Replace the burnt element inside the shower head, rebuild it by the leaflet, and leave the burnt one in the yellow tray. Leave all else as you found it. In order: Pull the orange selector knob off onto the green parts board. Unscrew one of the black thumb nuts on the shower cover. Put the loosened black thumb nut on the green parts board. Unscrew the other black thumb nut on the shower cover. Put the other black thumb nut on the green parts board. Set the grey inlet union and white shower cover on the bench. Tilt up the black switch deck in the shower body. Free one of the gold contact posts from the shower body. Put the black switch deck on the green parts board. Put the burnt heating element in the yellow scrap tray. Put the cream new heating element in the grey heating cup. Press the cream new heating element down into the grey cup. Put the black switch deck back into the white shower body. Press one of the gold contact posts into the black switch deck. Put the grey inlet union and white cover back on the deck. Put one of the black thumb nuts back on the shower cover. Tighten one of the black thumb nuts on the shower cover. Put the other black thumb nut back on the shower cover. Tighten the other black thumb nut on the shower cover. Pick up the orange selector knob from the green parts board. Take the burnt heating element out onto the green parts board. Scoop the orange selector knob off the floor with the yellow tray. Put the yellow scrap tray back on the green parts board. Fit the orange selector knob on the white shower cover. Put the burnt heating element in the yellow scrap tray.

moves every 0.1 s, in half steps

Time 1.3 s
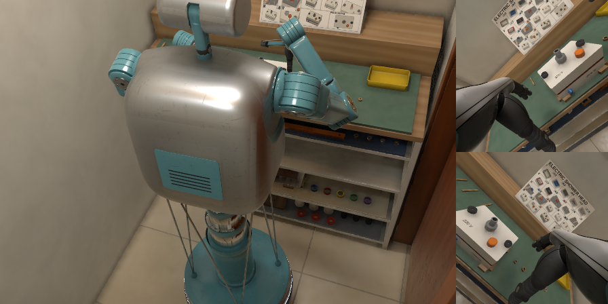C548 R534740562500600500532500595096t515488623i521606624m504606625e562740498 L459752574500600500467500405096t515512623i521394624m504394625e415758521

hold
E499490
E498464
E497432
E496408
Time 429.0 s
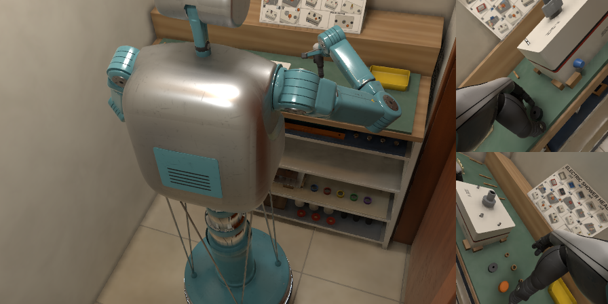C548 R557753566500600500498500600096t515490624i520604625m504597627e586725478 L459790596500600500452500412025t515481624i515426625m506456574e388746531

Rt500497499m500515499
Rm500506499
R491498504t500504501i500494501m500495499 L500494500
R475492512500502500500t500510501i500488501m500488500 L498480501
R454486524500504500500t500515501i500488501m500488500 L498464501
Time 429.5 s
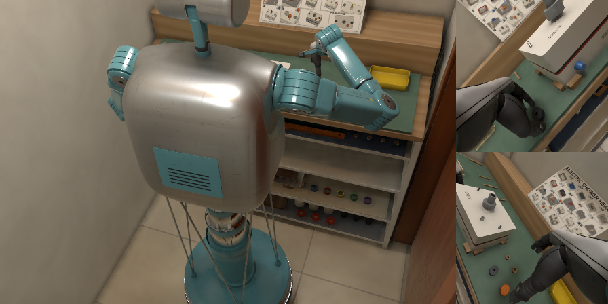C548 R554752568500600500499500600087t515495624i521597626m504598625e585726480 L458788596500600500452501412025t515481624i515426625m506456574e387746531

R437482534500508500500t500513500i500488500m500488500 L500452500
R426478539500508500500t500511500i500495500m500490500 L501446502498502501500
R422474541500508500500t500504500i500496500m500497500 L494446505498504501500
R422476541500508500500t500503500m500499500 L485446509500506500500
R420486542500508500500t500503500m500499500 L477446513500510500500
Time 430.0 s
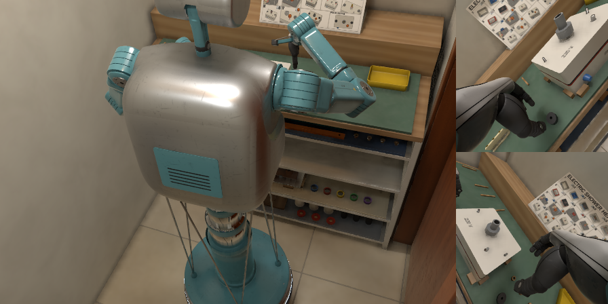C548 R534746578500600499507501600067t515507624i521589625m504589625e573728498 L457774597500600500449501414025t515481624i515426625m506456574e385742535

R421494544500508500500t500511500i500495500m500496500 L475446512500512500500
R421502544502508499500t500501500i500497500m500497500 L473446513500512500500
R421504544502508499500t500507500i500495500m500497500 L473448513500512500500
R420504542500508500500t500496500i501500500m500499500 L472448515498512501500
R426504539500506500500 L474454515498510501500
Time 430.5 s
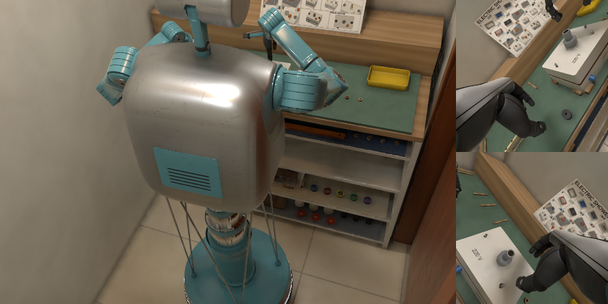C548 R514747589500600499514501599057t515512624i521584625m504585625e556727512 L449760600500600500440500420025t515481624i515426625m506456574e379735541

R440502533502504499500i500501500 L479460512500508500500
R459500521503504501500m500501500 L486474507500506500500
L493486503
R496500502t500499500
hold
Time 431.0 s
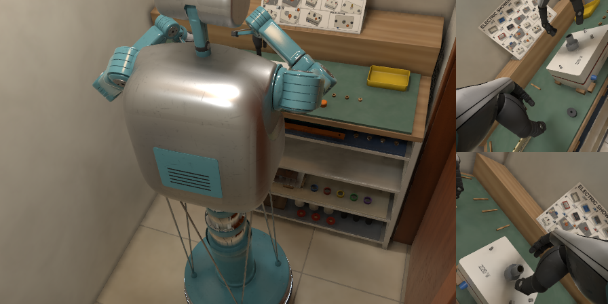C548 R507747593500600500516500599061t515509624i521585625m504586625e547726517 L447756602500600500437500422025t515481624i515426625m506456574e376732543

hold
R498508501
R498516501
R497528499
R496534497
R498540496e504510489
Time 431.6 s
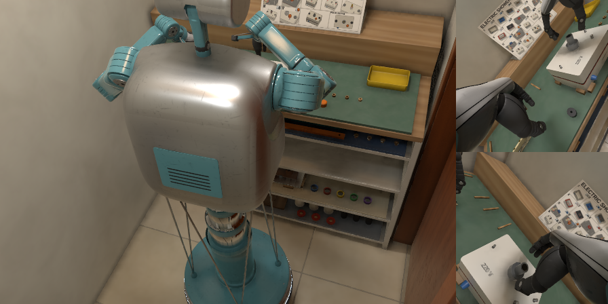C548 R506752593500600500516500599062t515509624i521585625m504586625e547728515 L447756602500600500437500422025t515481624i515426625m506456574e376732543

R499540498
R500540500
R500538500
R500530500
R500522500
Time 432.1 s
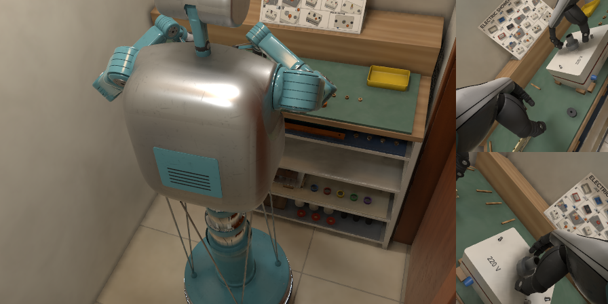C548 R506761593500600500516500599062t515509624i521585625m504586625e547731513 L447756602500600500437500422025t515481624i515426625m506456574e377732542

R500512500
hold
hold
R500500500
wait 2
R503502501498498501500
hold
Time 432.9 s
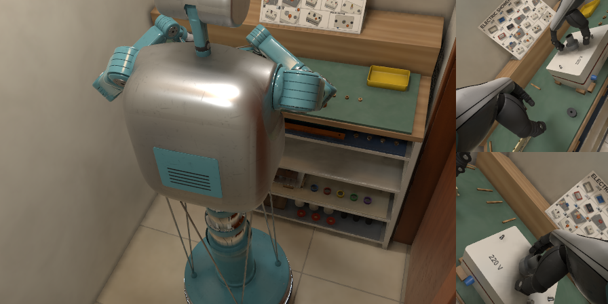C548 R506763593500600500515500599062t515509624i521585625m504586625e547731512 L447756602500600500437500422025t515481624i515426625m506456574e377732542

hold
hold
Rt500505500i500495500m500495500
hold
Rm500495500
Rt500504500i500495500m500495500
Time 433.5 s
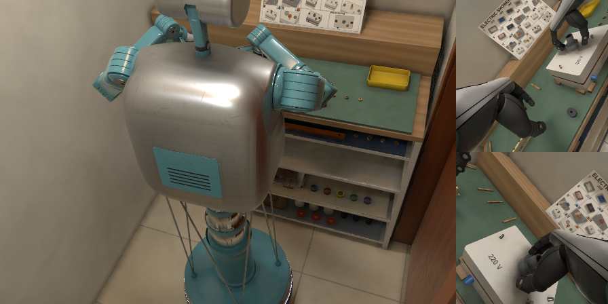C548 R506763593500600499515501599053t515513624i521581625m504581625e547731512 L447756602500600500437500422025t515481624i515426625m506456574e377732542

Rt500504500i500495500m500495500
Rt500504500i500495500m500495500
Rt500504500i500495500m500495500
Rt500504500i500495500m500495500
Rt500504500i500495500m500495500
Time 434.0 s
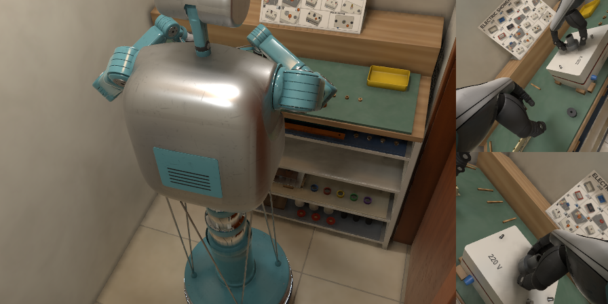C548 R506763593500600499515501599040t515518624i521573626m504574625e547731512 L447756602500600500437500422025t515481624i515426625m506456574e377732542

Rt500504500i500495500m500495500
Rt500504500i500495500m500495500
Rt500505500i500499500m500495500
Rt499500500m500495500
Rt500506499i500494499m500498499
Rt501518496i500486497m500495498
Rt502525493i500482495m500493497
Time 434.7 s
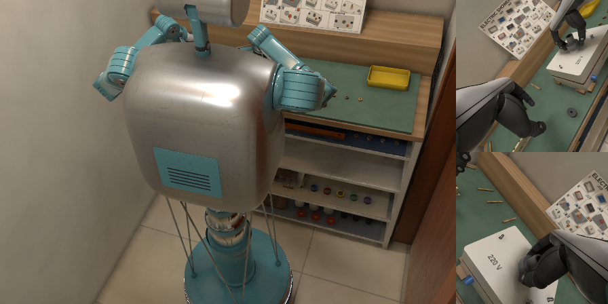C548 R506763593500600499515501599030t515522624i521569626m504567625e547731512 L447756602500600500437500422025t515481624i515426625m506456574e377732542

hold
Rt502525493i499482495m500492497
hold
Rt503525492m501491497
Rt503526492i499481494
hold
Rt503527492
Ri499480494
Rt503528491i499480493
Rt503529491i499479493m500491497
Rt503529490
Rt503533488i498477492m500489496
hold
R500498500
R500496500
R499492498
R500490500
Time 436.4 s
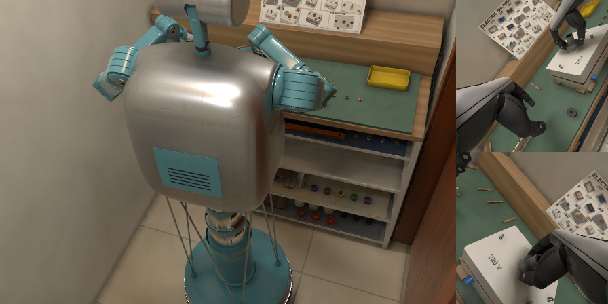C548 R506763593500600499515501599029t515523624i520568626m504566625e547731512 L447756602500600500437500422025t515481624i515426625m506456574e377732542

R500492500
R500492500
hold
R500492500
hold
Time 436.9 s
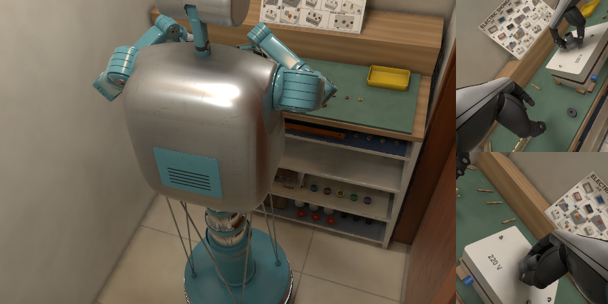C548 R506761593500600499515501599029t515523624i520568626m504566625e547731513 L447756602500600500437500422025t515481624i515426625m506456574e377732542

R500494500
hold
R500494500
hold
hold
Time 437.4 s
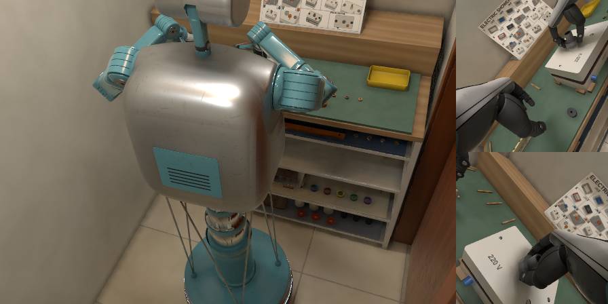C548 R506760593500600499515501599029t515523624i520568626m504566625e548730513 L447756602500600500437500422025t515481624i515426625m506456574e377732542

hold
R499492498
R501486497
R502478499
R503474501
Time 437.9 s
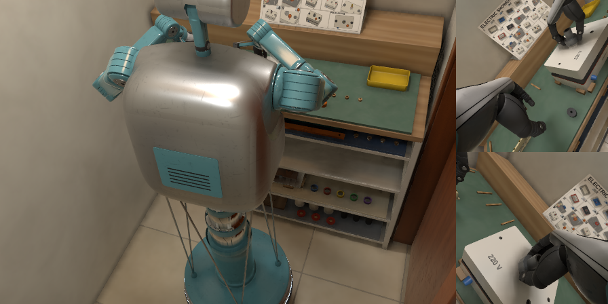C548 R507758592500600499515501599029t515523624i520568626m504566625e548730513 L447756602500600500437500422025t515481624i515426625m506456574e377732542

R501472502
R500470500
R499470498
R499470498
R499472498
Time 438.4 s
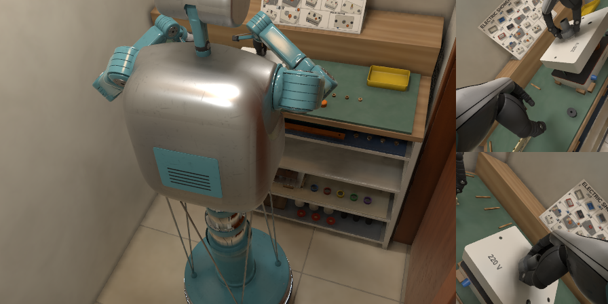C548 R507750592500600499515501599029t515523624i520568626m504566625e548727515 L447756602500600500437500422025t515481624i515426625m506456574e377732542

R497472499
R497472499
R497472499
R498474501
R498480501
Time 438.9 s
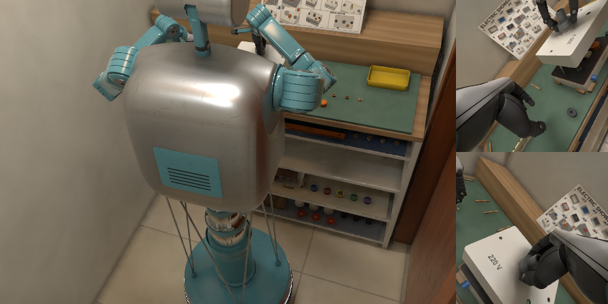C548 R506744592499600499515501599029t515523624i520568626m504566625e548725518 L447756602500600500437500422025t515481624i515426625m506456574e377732542

hold
R500496500
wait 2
R517498503
R533498504
R552496507
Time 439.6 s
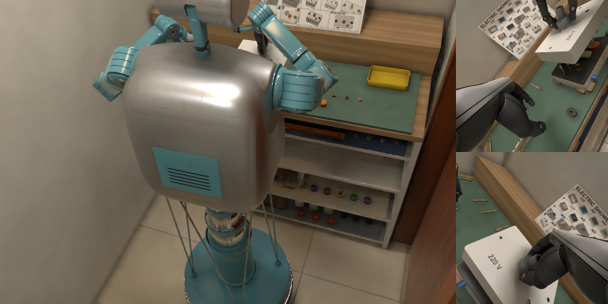C548 R509743593500600499515501599029t515523624i520568626m504566625e549724517 L447756602500600500437500422025t515481624i515426625m506456574e377732542

R561496507
R563496508e541492488
R566498509
R566498509
R568498508
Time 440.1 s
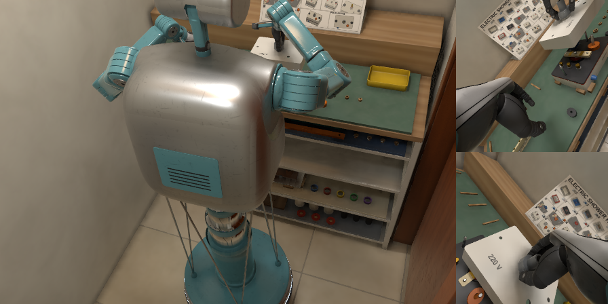C548 R526743595500600499515501599029t515523624i520568626m504566625e559722514 L447756602500600500437500422025t515481624i515426625m506456574e377732543

R568498508
R567500506
R568498508
R566498509
R568504512
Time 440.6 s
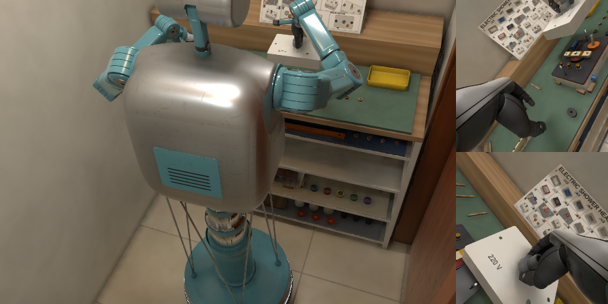C548 R543743597499600499515501599029t515523624i520568626m504566625e566721511 L447756602500600500437500422025t515481624i515426625m506456574e377732543

R568512512
R568514508
R566514504
R566514504
R568512508
